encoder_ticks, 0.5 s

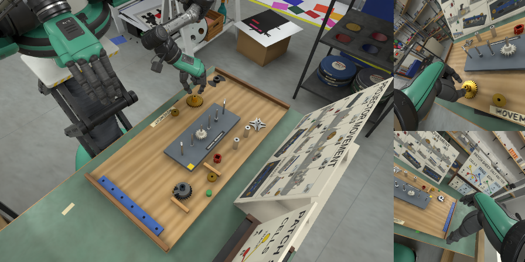R joints 99 44 -58 123 -107 108 -110, 417 -106 325, 0 0 -100, 100 0 0, 96, tips 15 -12 123, 21 106 124, 4 106 125, -13 107 122, -28 104 102. L joints 48 54 -61 137 23 -114 101, 395 205 66, 6 5 -100, -76 -65 -8, 8, tips 15 -30 125, 15 -63 126, 6 -43 75, -10 -40 66, -22 -39 60. Torso joints 275. Base. Camera 875 -282 724, -43 44 -79, 71 70 1
3171,2551,1384,3453,836,3278,796,96,15,-12,123,21,106,124,4,106,125,-13,107,122,-28,104,102,2596,2667,1353,3611,2305,755,3200,8,15,-30,125,15,-63,126,6,-43,75,-10,-40,66,-22,-39,60,275,0,0,2048

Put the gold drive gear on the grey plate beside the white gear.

3171,2551,1385,3453,836,3278,796,96,15,-12,123,21,106,124,4,106,125,-13,107,122,-28,104,102,2569,2668,1330,3592,2270,786,3211,8,15,-30,125,15,-63,126,6,-43,74,-10,-40,67,-21,-39,60,275,0,0,2048
